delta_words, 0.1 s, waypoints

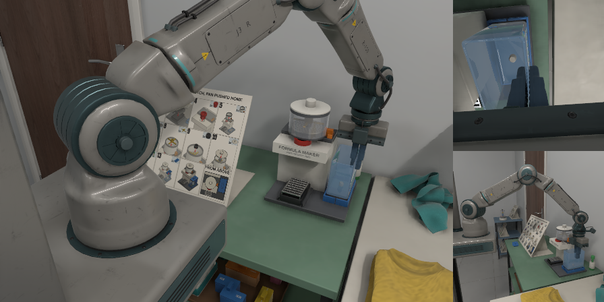R 336 468 804, 0 100 0, 89 0 -46, 2. Base. Camera 582, 0 47 88, 100 0 0

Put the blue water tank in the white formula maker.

R down 1 close 2 B500500500
